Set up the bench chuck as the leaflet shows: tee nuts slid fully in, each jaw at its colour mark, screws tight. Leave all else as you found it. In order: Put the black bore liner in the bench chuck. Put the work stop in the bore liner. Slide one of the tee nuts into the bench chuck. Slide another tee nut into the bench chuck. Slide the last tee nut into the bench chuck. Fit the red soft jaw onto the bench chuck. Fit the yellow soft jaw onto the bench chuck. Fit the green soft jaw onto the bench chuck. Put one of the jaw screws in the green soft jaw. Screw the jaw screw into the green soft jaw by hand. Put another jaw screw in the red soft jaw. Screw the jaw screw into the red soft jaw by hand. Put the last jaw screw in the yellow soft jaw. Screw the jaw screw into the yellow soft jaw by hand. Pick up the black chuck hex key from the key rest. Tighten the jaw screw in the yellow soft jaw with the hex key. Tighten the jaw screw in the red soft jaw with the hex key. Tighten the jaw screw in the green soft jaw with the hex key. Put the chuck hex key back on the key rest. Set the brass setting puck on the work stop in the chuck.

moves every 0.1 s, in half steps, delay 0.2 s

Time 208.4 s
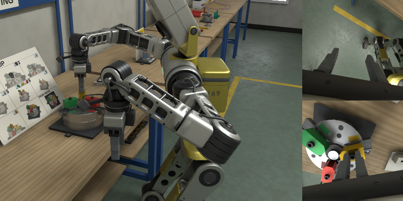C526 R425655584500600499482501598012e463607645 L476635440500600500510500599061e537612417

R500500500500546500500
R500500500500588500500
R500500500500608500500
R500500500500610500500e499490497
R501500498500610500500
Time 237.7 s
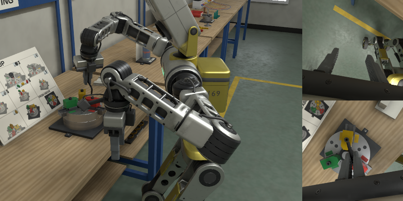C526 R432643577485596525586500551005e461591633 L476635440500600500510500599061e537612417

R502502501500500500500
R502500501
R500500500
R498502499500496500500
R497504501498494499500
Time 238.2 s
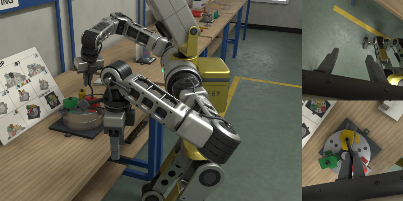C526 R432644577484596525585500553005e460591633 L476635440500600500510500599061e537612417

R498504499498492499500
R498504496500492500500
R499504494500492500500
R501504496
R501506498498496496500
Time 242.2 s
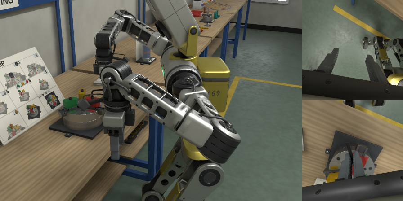C526 R452650569500600501515501401005e465589639 L476635440500600500510500599061e537611417

R496502471497550501500
R493502471497542501500
R492502473497538501500
R489502473497536501500
R489502473497534501500e496488481
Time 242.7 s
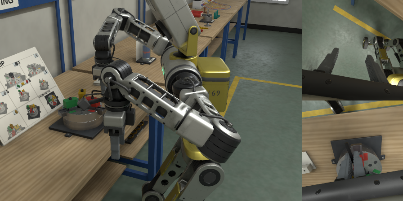C526 R452650564500600501471501404006e463586633 L476635440500600500510500599061e537611417

R488502475496530502500
R487502479496518502500
hold
hold
R490502483496508502500
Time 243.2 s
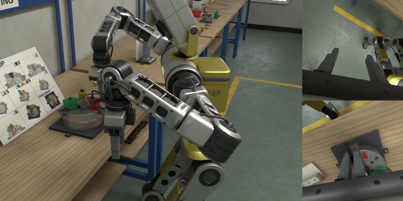C526 R451650561501600502449502414006e462584630 L476634440500600500510500599061e537611417

R488502482496510502500
R488502482496508502500
hold
hold
hold
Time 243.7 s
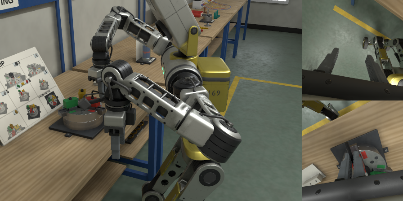C526 R451650560501600502446502416006e462584629 L476634440500600500510500599061e537611417

R488502485498510503500
R486502481498514503500
hold
R488502485496506502500
hold
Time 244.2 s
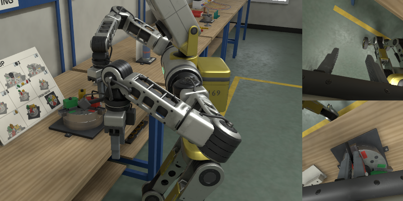C526 R451650559501600502443502418006e461584628 L476634440500600500510500599061e537611417

hold
R487502484496512502500
R485502483496518502500
R485502483496516502500
hold
hold
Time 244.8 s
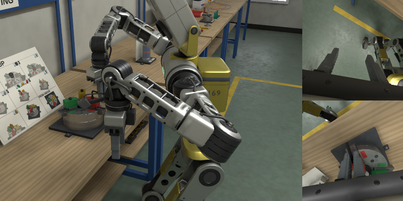C526 R450650559501600502438502422006e461583627 L476634440500600500510500599061e537611417

R485502483495506504500
R483502482495508504500
hold
hold
R489502488495494504500
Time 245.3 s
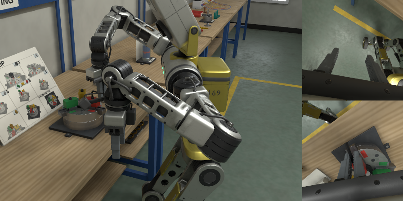C526 R450650559501600502435502424007e461583627 L477634440500600500510500599061e537611417

R492500494495482504500
R497500501498476503500
R503498507499476502500
R503492507499480502500
R501484506499486502500
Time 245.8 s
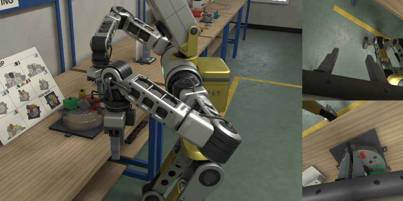C526 R450650559500600501445501416005e462584629 L476635439500600500510500599061e537611417

R496480502500482500500
R488480499499472497500
R481486499498452496500
R474494502499434494500
R470498502499426494500
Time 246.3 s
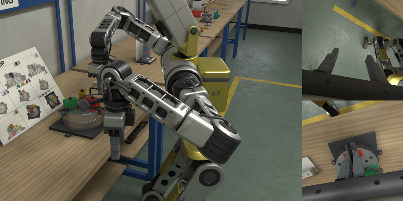C526 R449645560501600500465500406005e462584631 L476635440500600500510500599061e537611417

R470498502501424496500
R470498502501422496500e490512486
R470498502502422494500
R469498503503422495500
R471498504503424495500
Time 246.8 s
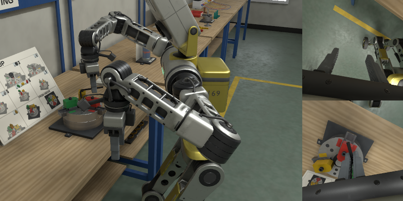C526 R441645560506600502533500406005e459589629 L476635440500600500510500599061e537611417

R471498504503424495500
R469498503504424498500
R467498502506422499500
R467496502506422499500
R467498502506424499500
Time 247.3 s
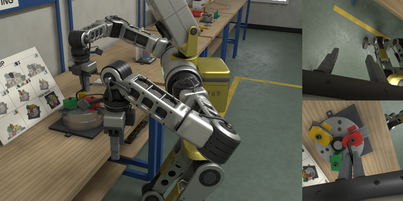C526 R433644561506599510587500450005e456593624 L476635440500600500510500599061e537612417

R466498504506424499500
R466496504507422500500e498496489
R466496501506422502500e500494493
R466498501506424502500
R466498501506424502500
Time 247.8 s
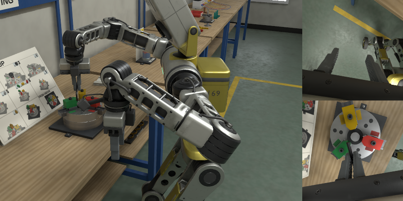C526 R424643562496598517598500520005e454594619 L476635440500600500510500599061e537611417

R466498501505422503500
R466496501504422505500
R467496499502424504500
R466498497502424504500
R466498497503424507500
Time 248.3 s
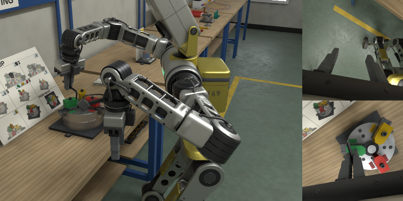C526 R415642563482597514561500580005e454595620 L476635440500600500510500599061e537612417

R466498497503424507500
R471498497501428506500
R473502497499438504500
R482508498499460504500
R493512500501482503500
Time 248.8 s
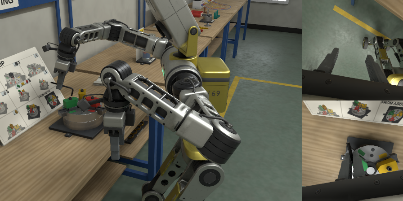C526 R406642562472596499497500600005e455598625 L476635440500600500510500599061e537612417

R500508500500494500500
R500504500
hold
hold
R501504496500496500500
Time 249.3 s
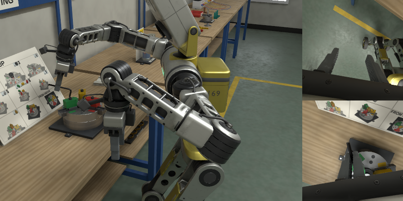C526 R404644562471596495483500599005e455600627 L476635440500600500510500599061e537612417

R499506494500494500500
R501506496500492500500
R502506497500492500500
R504504498500492500500
R506506499
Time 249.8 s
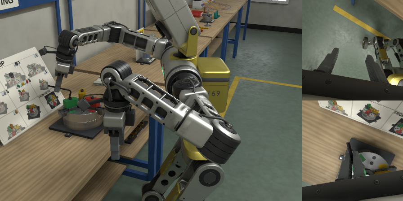C526 R404645561472596494479500598005e455600626 L476635440500600500510500599061e537612417

R503508499502496494500
R499510497503496488500
R497516498506496477500
R497518498508498470500
R496520499508500470500
